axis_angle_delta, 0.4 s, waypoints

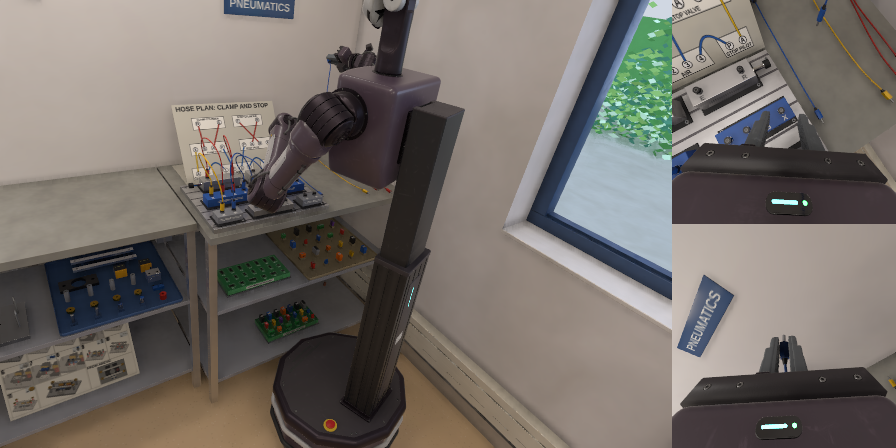R 551 -476 1307, 97 -23 -12, -24 -65 -72, 13. L 422 -159 976, 34 -47 -82, -82 -58 -1, 40. Base. Camera -458 1032 1612, 43 -75 -51, -82 -56 14

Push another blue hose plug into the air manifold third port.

right position: 0.0 11.2 -0.1; rotation: 0.67 -0.28 0.69 23.2; gripper: 0.0
left position: 0.0 0.0 0.0
base: 0.0 0.0 0.0
